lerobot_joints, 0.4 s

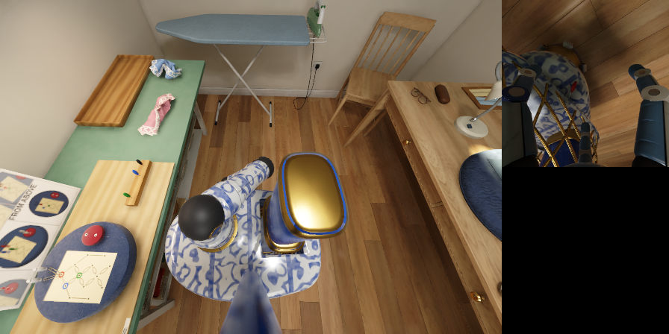R joints 132 117 30 89 -134 39 149, 60 -269 380, 0 0 -100, -90 -43 0, 140, tips 0 -78 147, 68 39 147, -68 39 147. Torso joints 520. Base. Head -92 63. Camera -62 88 1524, -1 -45 -89, -100 3 0
{"j1.pos": 132.2, "j2.pos": 117.0, "j3.pos": 30.2, "j4.pos": 88.6, "j5.pos": -134.3, "j6.pos": 38.6, "j7.pos": 148.8, "grip.pos": 98, "thumb_x.pos": 0.0, "thumb_y.pos": -78.1, "thumb_z.pos": 147.2, "index_x.pos": 67.6, "index_y.pos": 38.8, "index_z.pos": 147.3, "middle_x.pos": -67.5, "middle_y.pos": 38.8, "middle_z.pos": 147.0, "t1.pos": 520.3, "forward.pos": 0.0, "left.pos": 0.0, "turn_left.pos": 0.0, "pan.pos": -91.7, "tilt.pos": 63.0}

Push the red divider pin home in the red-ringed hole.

{"j1.pos": 132.7, "j2.pos": 117.1, "j3.pos": 29.8, "j4.pos": 89.1, "j5.pos": -135.2, "j6.pos": 38.7, "j7.pos": 149.3, "grip.pos": 76, "thumb_x.pos": 0.0, "thumb_y.pos": -64.3, "thumb_z.pos": 146.8, "index_x.pos": 51.9, "index_y.pos": 30.1, "index_z.pos": 147.2, "middle_x.pos": -50.8, "middle_y.pos": 29.4, "middle_z.pos": 146.9, "t1.pos": 520.3, "forward.pos": 0.1, "left.pos": 0.0, "turn_left.pos": 0.0, "pan.pos": -91.7, "tilt.pos": 63.0}
